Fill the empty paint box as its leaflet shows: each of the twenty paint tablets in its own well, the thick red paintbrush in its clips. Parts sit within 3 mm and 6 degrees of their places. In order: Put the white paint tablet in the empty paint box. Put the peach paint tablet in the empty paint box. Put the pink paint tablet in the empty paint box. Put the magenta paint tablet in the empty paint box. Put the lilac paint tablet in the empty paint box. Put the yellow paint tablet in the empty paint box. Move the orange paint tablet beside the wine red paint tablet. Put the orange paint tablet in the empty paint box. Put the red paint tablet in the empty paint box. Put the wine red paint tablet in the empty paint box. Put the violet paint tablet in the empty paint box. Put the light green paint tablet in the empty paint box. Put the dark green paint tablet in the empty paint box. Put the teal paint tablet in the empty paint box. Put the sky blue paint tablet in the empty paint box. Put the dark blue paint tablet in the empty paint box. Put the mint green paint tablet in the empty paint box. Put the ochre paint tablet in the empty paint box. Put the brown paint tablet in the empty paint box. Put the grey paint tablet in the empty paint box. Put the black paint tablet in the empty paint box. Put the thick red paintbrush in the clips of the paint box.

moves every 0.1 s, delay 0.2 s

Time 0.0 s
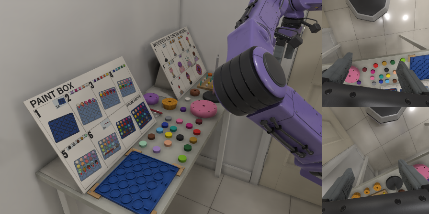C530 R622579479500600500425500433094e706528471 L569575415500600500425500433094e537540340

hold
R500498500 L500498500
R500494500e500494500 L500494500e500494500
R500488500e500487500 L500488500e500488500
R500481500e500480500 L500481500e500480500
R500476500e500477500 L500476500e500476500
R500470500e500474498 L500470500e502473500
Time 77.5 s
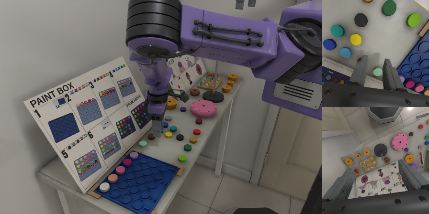C530 R585533505500600500431500427094e670482504 L500626425500600500479500402034e499521358

L518512514501509500500
L512516510
L506516505
L502513503
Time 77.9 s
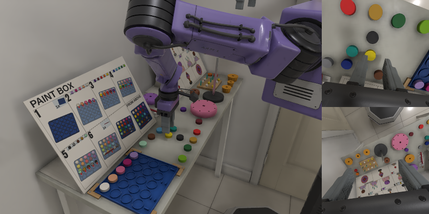C530 R586533505500600500431500427094e670482504 L509629432500600500461500408034e497521369

L501507501500500500500
hold
L500500500
hold
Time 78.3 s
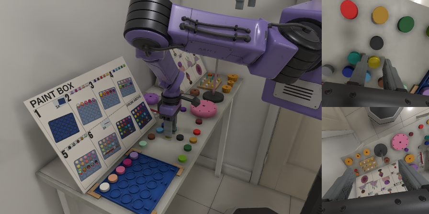C530 R585533505500600500431500427094e670482504 L510634434500600500460500408034e496523373

hold
L499501500
L500503500
L500506500
L500507500
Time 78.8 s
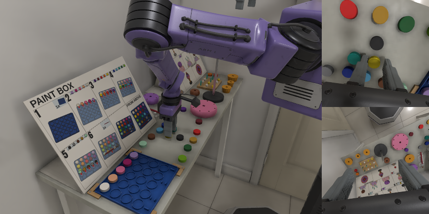C530 R585533505500600500431500427094e670482504 L510634434500600500460500408034e496523373

L500507501
L501506501
hold
hold
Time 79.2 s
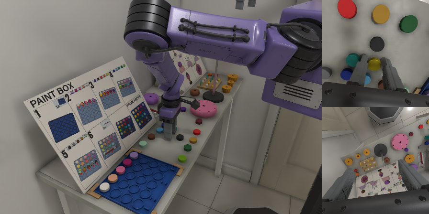C530 R585533505500600500431500427094e670482504 L510637434500600500460500408034e496524374

hold
L500500499500500500495
hold
L500500500500500500495
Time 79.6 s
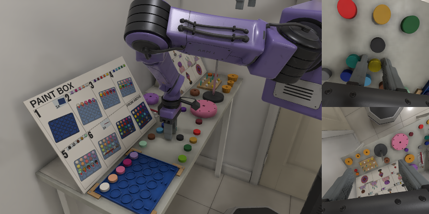C530 R585533505500600500431500427094e670482504 L510637434500600500460500408030e496525375

hold
L500500500500500500495
hold
L500500500500500500495
hold
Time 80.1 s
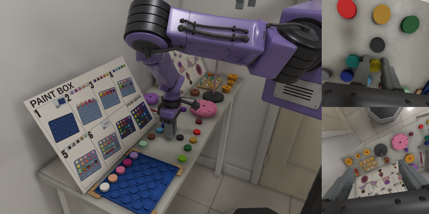C530 R585533505500600500431500427094e670482504 L510637434500600500460500408027e496525375

hold
L501495500
L500489499e501497492
L498482496
L494479492
L489480484500497500500
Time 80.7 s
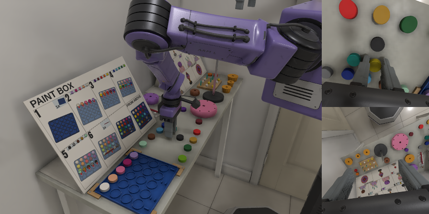C530 R585533505500600500431500427094e670482504 L510635434500600500460500408027e496524374

L485484476500493500500
L482489468500490500500
L479492462499488500500
L476494458499486500500
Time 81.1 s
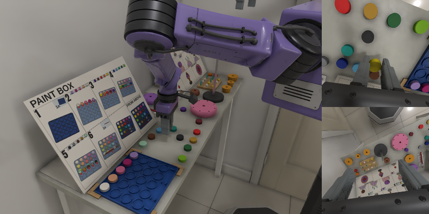C530 R586533505500600500431500427094e670482504 L506628428500600501465501406027e497521364

L474494455499484500500
L472495454499483500500
L472496453499483500500e528535440
L477499460499486500500
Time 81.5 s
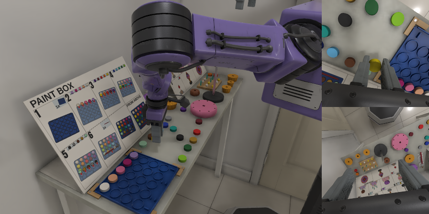C530 R585533505500600500431500427094e670482504 L497625413500600501482501402027e502523345

L484501471499490500500
L487501477498492501500
L488501478498492501500
L486501474499490500500
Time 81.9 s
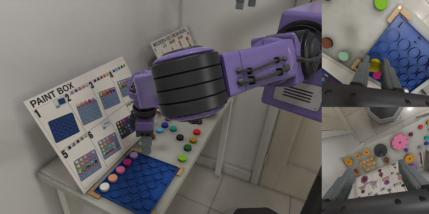C530 R585533504500600500431500427094e670483504 L489625399501600501498501400027e511534327

L480501465500488500500
L474502457500486500500
L471503455500486500500
L473504459500487500500e502476510
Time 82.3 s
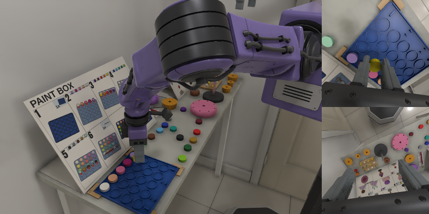C530 R586533505500600500431500427094e670483504 L484626389500600500512500401027e512521329

L475505463500490500500e499483511
L480507468500493501500e497489511
L484512474e495498509
L490515482e493503508
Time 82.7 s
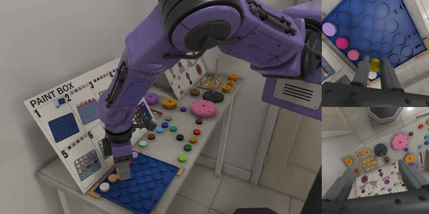C530 R585533505500600500431500427094e670482504 L474627374501600500527500404027e513511333

L494515490
L498512496e494506505
L499507499
hold
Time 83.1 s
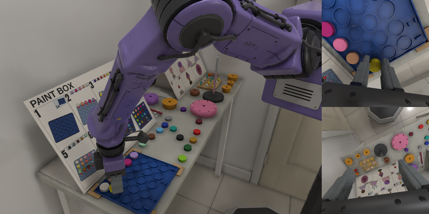C530 R585533505500600500431500427094e670482504 L470633368500600501529500404027e511511336

hold
hold
L501501500e499498503
L502502499
L502503499e497498507
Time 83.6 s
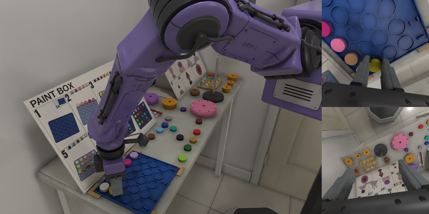C530 R585533505500600500431500427094e670482504 L470634368500600500529500404027e510512337

L501504499
L500505500
L500505500
L500505500
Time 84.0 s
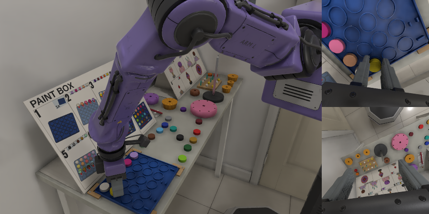C530 R585533505500600500431500427094e670482504 L471635367500600500528500404027e510511339

L500504499
hold
hold
hold
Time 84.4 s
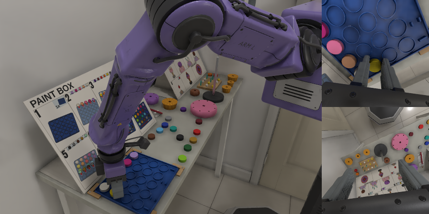C530 R586533505500600500431500427094e670482504 L470636367500600500528500404027e509513339

L501501500
hold
hold
hold
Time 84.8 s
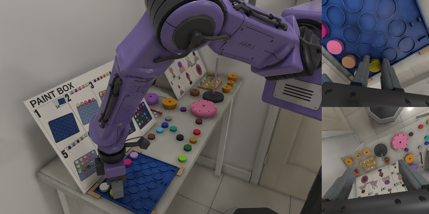C530 R586533505500600500431500427094e670482504 L471636367500600500528500404027e509513339

L501500500500500499515
L501500500500500499508
L500500500
hold
hold
